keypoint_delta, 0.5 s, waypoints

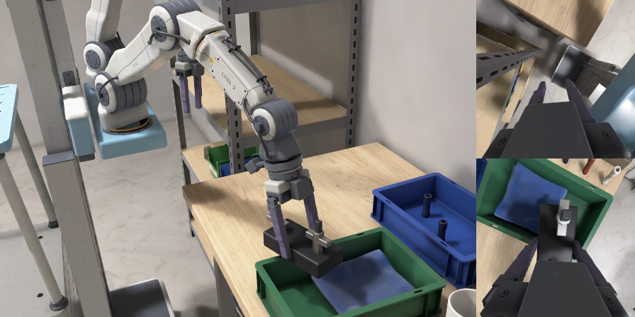R 84 575 766, 17 97 -20, -76 0 -65, 70. L -166 515 1368, -3 100 -5, -62 -6 -78, 40. Camera 699, -3 45 89, 100 6 0

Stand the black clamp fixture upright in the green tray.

R524506441486500457473499520 L500500500
